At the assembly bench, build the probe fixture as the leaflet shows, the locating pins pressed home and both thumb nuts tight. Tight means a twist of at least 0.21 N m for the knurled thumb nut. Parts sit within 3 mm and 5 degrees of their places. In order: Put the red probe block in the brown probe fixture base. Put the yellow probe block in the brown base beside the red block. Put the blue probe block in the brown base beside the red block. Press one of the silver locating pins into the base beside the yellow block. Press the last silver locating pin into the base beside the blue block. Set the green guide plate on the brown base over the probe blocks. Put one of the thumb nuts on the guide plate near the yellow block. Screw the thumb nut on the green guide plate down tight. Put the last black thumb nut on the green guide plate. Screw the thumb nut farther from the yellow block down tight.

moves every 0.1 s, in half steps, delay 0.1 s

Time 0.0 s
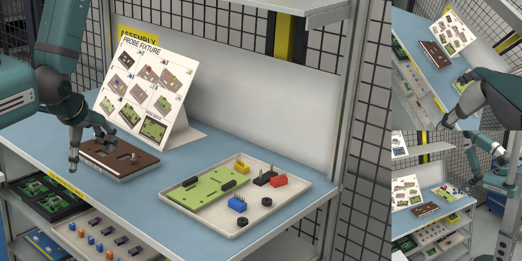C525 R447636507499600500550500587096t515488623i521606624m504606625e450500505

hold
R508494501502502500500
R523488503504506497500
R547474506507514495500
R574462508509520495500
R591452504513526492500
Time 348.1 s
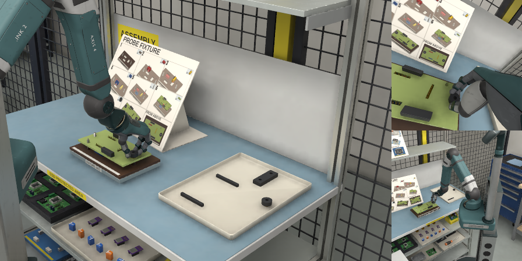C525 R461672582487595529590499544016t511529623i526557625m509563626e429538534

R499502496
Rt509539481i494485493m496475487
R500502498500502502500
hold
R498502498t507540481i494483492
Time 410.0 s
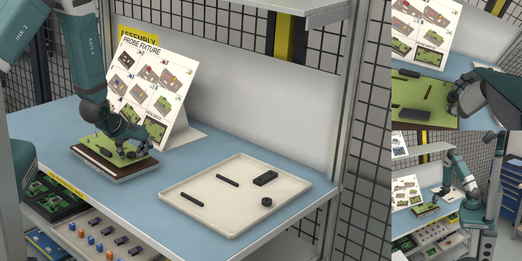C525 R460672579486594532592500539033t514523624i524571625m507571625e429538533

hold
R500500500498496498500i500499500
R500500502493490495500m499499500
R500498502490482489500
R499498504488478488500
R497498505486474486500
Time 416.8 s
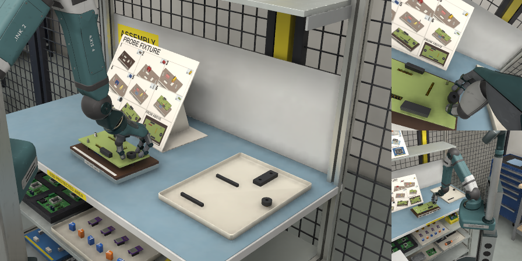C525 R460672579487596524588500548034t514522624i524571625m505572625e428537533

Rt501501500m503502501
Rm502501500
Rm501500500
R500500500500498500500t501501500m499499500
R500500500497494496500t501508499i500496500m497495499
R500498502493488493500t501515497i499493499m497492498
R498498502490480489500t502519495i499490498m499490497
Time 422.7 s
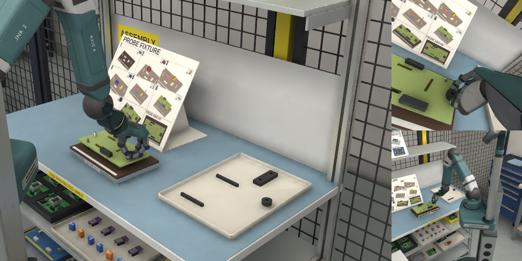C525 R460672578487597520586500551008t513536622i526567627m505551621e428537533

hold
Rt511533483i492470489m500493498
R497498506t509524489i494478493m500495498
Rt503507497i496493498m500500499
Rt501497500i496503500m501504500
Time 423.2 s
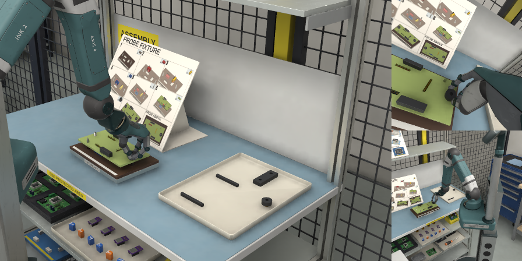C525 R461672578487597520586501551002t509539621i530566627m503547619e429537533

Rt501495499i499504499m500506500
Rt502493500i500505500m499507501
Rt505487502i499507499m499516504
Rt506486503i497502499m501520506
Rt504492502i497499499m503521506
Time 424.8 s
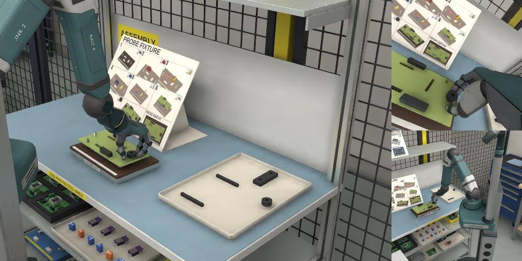C525 R460672579490598517582499557031t515523624i524570626m507569625e428537533

R497500505488472484500
R497500505488472484500
R495500507488472484500
R495500507488470484500
R495500505488470484500
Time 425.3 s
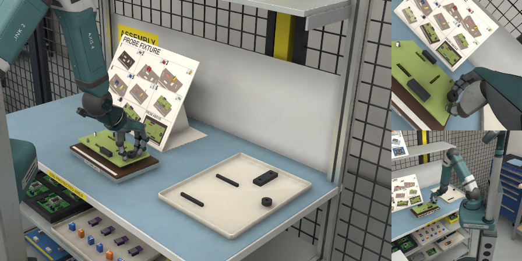C525 R460672580503600504564495577031t515523624i524570626m507570625e426537534

R494500503488472484500
R494500503490472483500
R495502505490472483500
R495502505488472484500
R497502505488472484500
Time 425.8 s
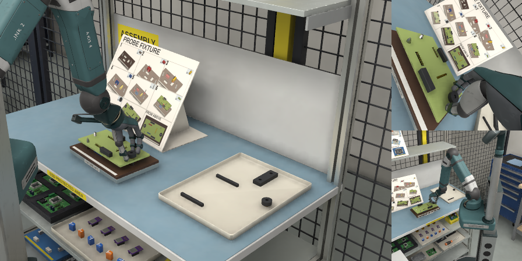C525 R459672580517598496543496590031t515523624i524570626m507570625e425537535

R496502503490474483500
R494502501492482489500
R496504501495488493500
R498504500i501501500
hold
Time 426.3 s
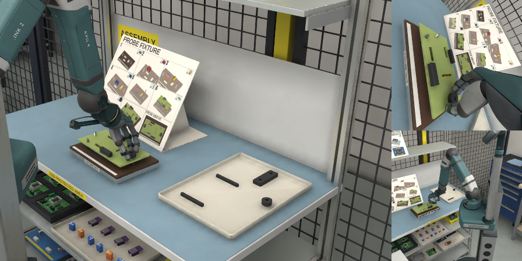C525 R459672581530595493525499597031t515523624i523569625m507570625e424537536

hold
Rt500505500i500496500m500495500
hold
Rt500505500m500495500
Rt500499500i500495500m500495500
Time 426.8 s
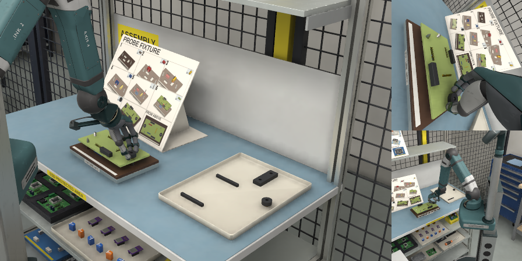C525 R459672581530595493524499597025t515526625i523567625m507565625e424537536

Rt500499500m500499500
Ri501495500
Ri501495500
Ri500495500
Ri500494500
Ri500493500
Ri500492499
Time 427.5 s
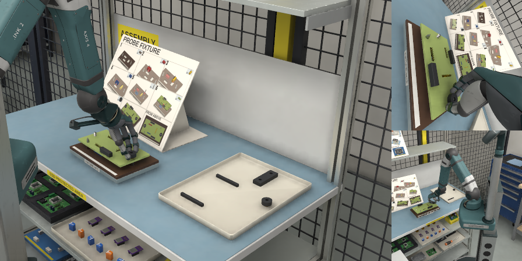C525 R459672582530595493524499597023t515524625i524561626m507564626e424536536

Rt501509498i499495498m499496499
Rt502522494i498490495m499491496
Rt503533488i496484493m499486494
R501506496498500500500t504534487i496483493m499485493
Rm499484493
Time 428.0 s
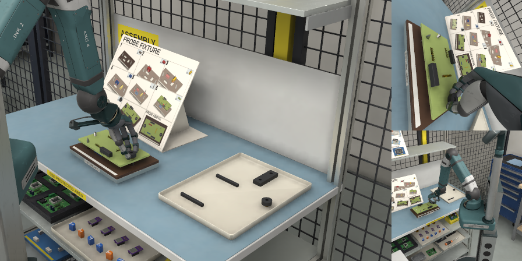C525 R459672582530595493524499597018t514527624i524558625m506563625e424537536

Rt505533487
R504504497i498483493
R504504497501506506500
R506502497504518514500
R508502497505526520500
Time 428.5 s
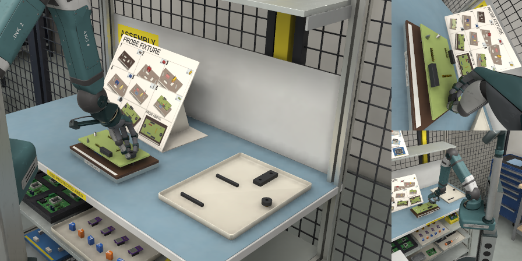C525 R458672582528596493526500596017t514528624i525557625m506563625e424536536

R508502497507530521500
R508502497509532521500
R508502497509532521500
R508502497511534521500t509533486i496486494
R509500495513534520500
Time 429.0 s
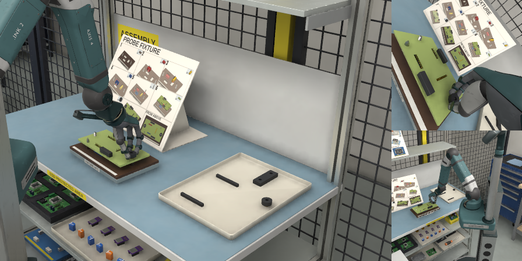C525 R459672581509599495550500587016t510528624i525556625m506563625e425536534

R509500495513534518500
R509500495513534518500t513532487i495485494m499482492
R509500495515534518500
R509500495516534516500
R509500493518534516500t516532487i495486493m500481491
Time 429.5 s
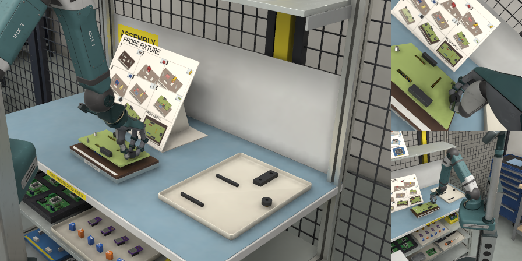C525 R459672582493599508574500567014t513530623i525554625m505564625e426536534

R511502490518534516500
R511500488518532514500t507530487
R510500486518532514500
R510502486516526510500t500529488i496488495m501481493
R506500487
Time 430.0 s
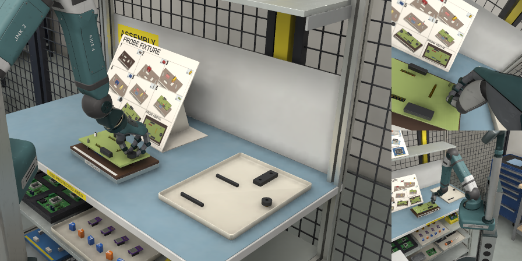C525 R459672582487596525587500549003t524538622i523550623m505562624e428537534

R502500488503506504500i497488495
R496500488t494515493i498486494m499485494
Ri499485493
Rt494515492i500484493
hold
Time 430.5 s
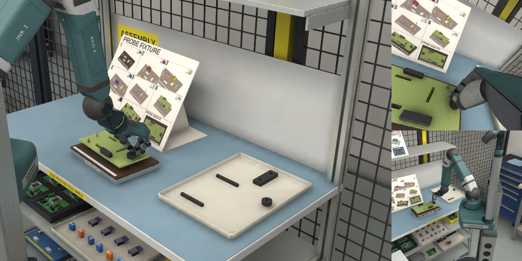C525 R461672582487595528589499545000t525548619i518552624m507557624e429538534

R495500491t496514493i500483493m498486493
R497496496t492506498i497490496m499492496
R498492500500500500500t491488504i500507500m500505500
R500486500t489476505i503515500m501514501
R500484500t490475505i501514500m500515501
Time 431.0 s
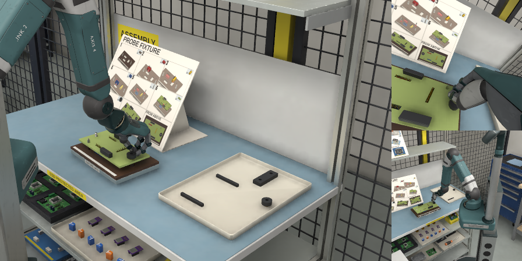C525 R461671582487595528589499546000t524545620i523557626m506559624e428538534

R500490498t491478503i501511500
Rt494487501m500503500
Rt499497500
Ri500501500
Rt501503500
hold
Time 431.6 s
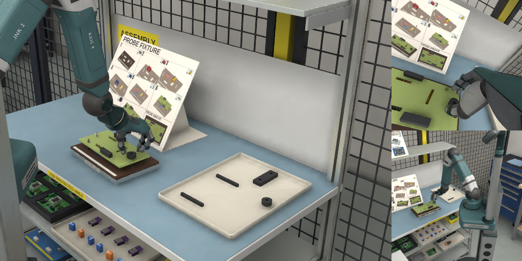C525 R461669582487595528589499545034t515522624i524571626m506572625e427536532

Ri500499500
R500500498498496498500t501505499i500497499m500498499
R500500498494492497500t500501500i500499500m500499500
R499502496487484494500
R497502494484476490500
R495502495482472486500
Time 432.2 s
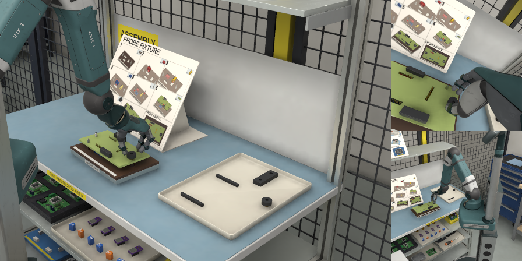C525 R461670581488597521585499552032t515524624i524570626m506571625e427536532

R495504495482470486500
R498504498484470486500
R498504500484470486500
R496506501486470484500
R494506503486470484500
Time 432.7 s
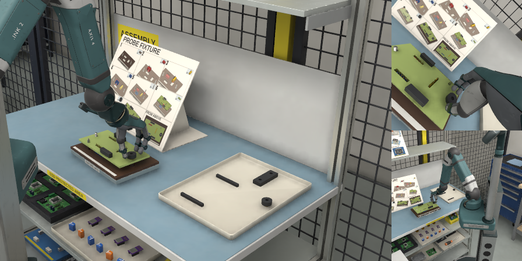C525 R460671579499600502566499575032t515523624i524570626m506571625e426535532

R494506503488470484500
R496504503488470484500
R496504503490470483500
R496504503490472483500
R496502501492478487500
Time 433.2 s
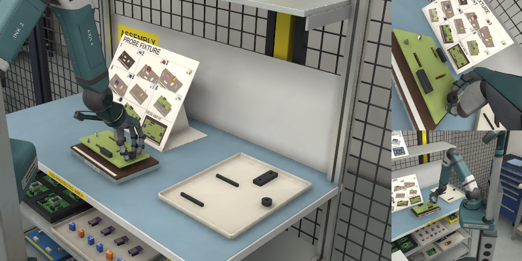C525 R460672580513599494546499589032t515523624i524570626m506571625e425536534

R498502500495486491500
hold
hold
Ri500501500
Rt500505500i500495500m500495500
hold
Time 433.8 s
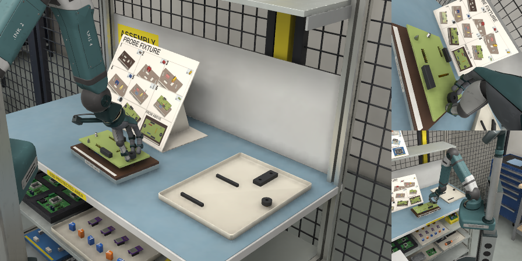C525 R460672580519598492538500592032t515523624i524570625m506570625e425536534

Rt500505500i500495500m500495500
Rt500499500i500494500m500495500
Ri500494500m500495500
Ri500494500m500495500
Ri500499499m500495500
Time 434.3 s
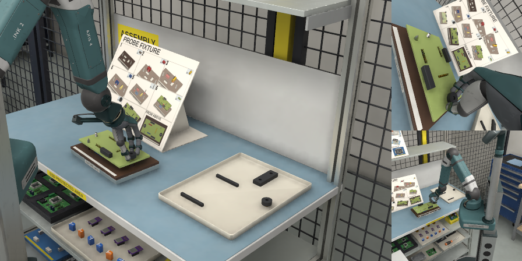C525 R460672580519598492538500592023t515525625i524563626m506562626e425536534

Rt501506499i500496499m500499499
Rt501514497i499493498m500496498
Rt502519495i498490497m500493496
Rt502519494i498489496m500492496
Rt502519494i498488496m500491496
Rt502519495
hold
hold
hold
Rt503526491i497485495m499488495
Rt503528490i497484494m499487494
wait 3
R500500498503508506500
R502500498506518511500
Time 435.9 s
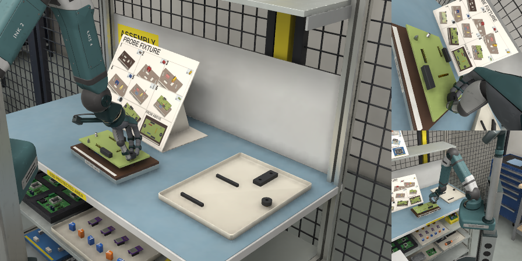C525 R460672580519598492538500592018t515528624i524562626m507560625e425536534

R502500498506522515500
R502500498506524515500
R502500498508524515500t506528490
R502500498508522513500
R502500498505514507500
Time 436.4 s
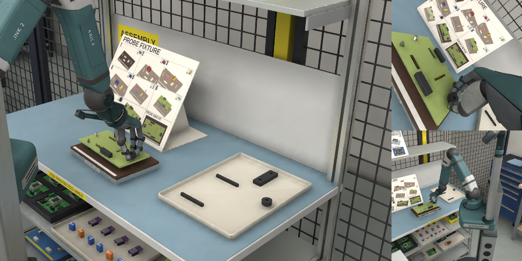C525 R460672580507600496554500584018t512528624i524561625m507561625e426536534

R502500498503506504500
Rt510528490m498486494
hold
hold
R502500498505510505500
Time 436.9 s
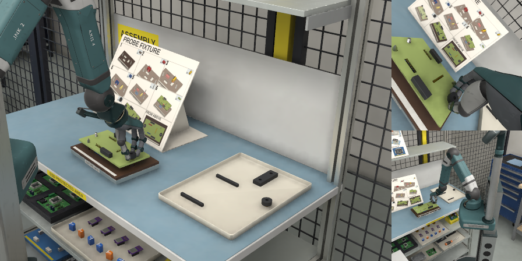C525 R460672580503600498559500580018t511528624i524561625m506561625e426536533

R502500498507518509500t511528490
R503500495510522511500
R503500495510522511500t513528490
R503500495510522511500
R503500495510522511500
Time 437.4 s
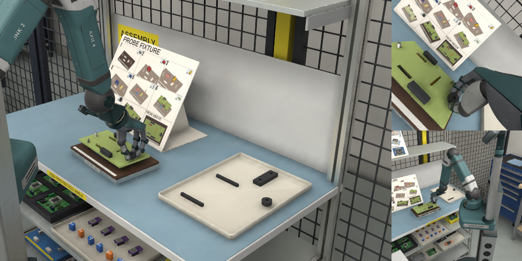C525 R460672580497600504569499572017t509529624i524560625m506561625e427536533

R501500496507514507500t515528489
hold
Rt517528489m499485493
Rt518528490
Rt518528489i497485494
Rt519528489
R502500498500504502500
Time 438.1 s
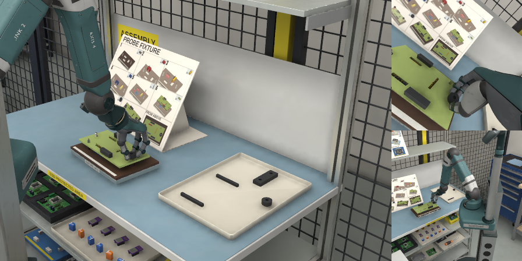C525 R460672580493599509576500565017t508529623i524560625m505562625e427536533

R502500498505510505500
R501500496509518507500
R501500496511522509500t520529489
R501502496511520509500
R502500498507514505500
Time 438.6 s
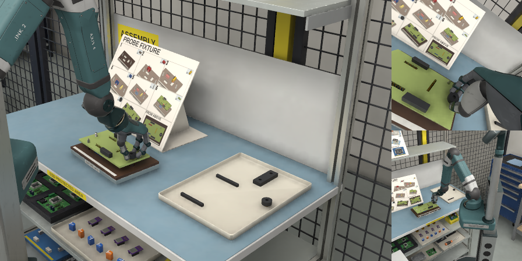C525 R460672579489598517583500556017t509530623i525560625m504562625e428537533

Ri496483493
hold
Rt507527489
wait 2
R502500498506510503500t505527490
R502500498511516507500
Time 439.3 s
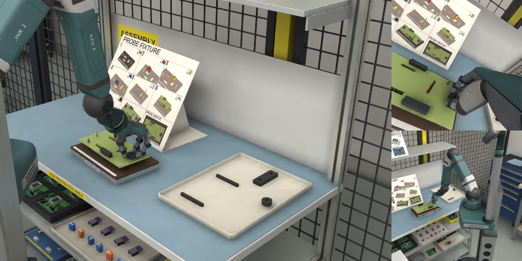C525 R460672579488598518584500554016t521529624i526559625m504561625e428537533

R501502496513520508500
R501502496511518509500
R501502496509512505500
Rt506528489i495485494m501485494
hold
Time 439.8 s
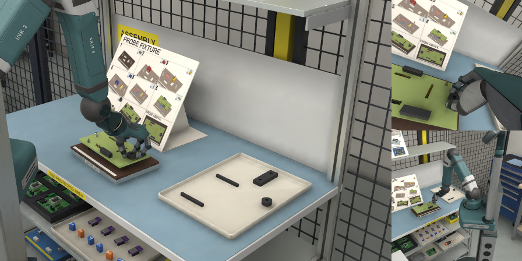C525 R460672579487595529590499543017t518528624i526559625m504562624e429538533

hold
Rt503515496i498492497m500492498
Rt501500500i501499500m500499500
Rt501498500i501502500m500502500
R500502498t501496500i500504500m500504500
Rt500495499i500510499m500508500
Rt498496500i500510499m501509501
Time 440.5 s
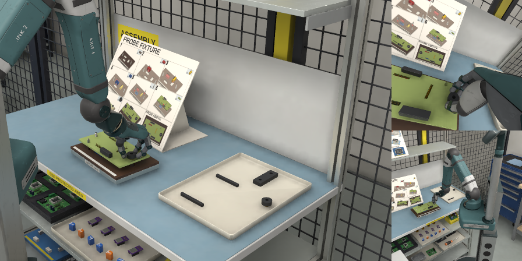C525 R460672579487595530591499542023t518525625i526562626m505563624e429538533

Rt498499500i499507500m501510502
Rt498501500i498501500m502508502
hold
Rm501505501
Rm501504501
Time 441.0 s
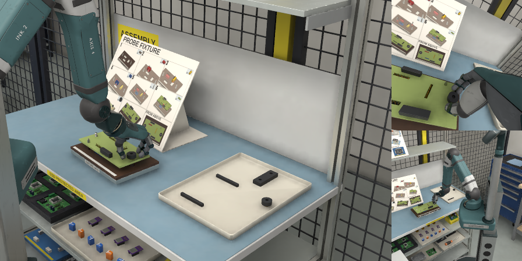C525 R460672579487595530591499542034t516523624i524571625m507573625e429538533

hold
hold
R500486502m500502501
R502468500t500495500i500505500m499507501
R519450491505502493500m499502500
R539446478510506484500m499499499
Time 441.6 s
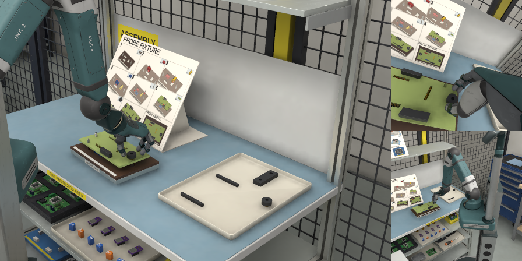C525 R460669579487595530591499542037t516522624i524571625m507577626e427535531

R559460472515508476500
R568480466516510472500m500498500
R574492464516510468500
R576496463516512468500
R577496461513512466500
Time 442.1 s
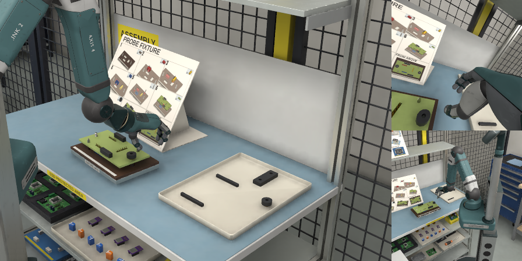C525 R475660572509591541591476534042t515518624i524575625m506576625e432534525

R583496458509512466500
R591498455504514469500
R597498454500514474500
R601498456493514481500
R603500455486512490500
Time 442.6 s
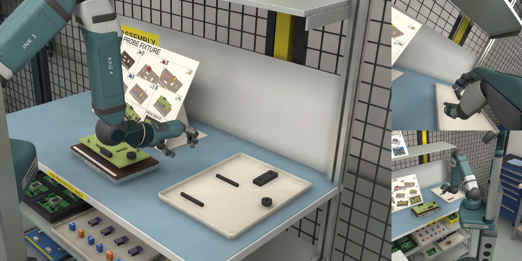C525 R498659562537582544584450523042t515518624i524575625m507576625e445544523

R603500455480512503500
R605500455477510511500
R599500458474508520500
R590502461475506526500
R584502464476506530500
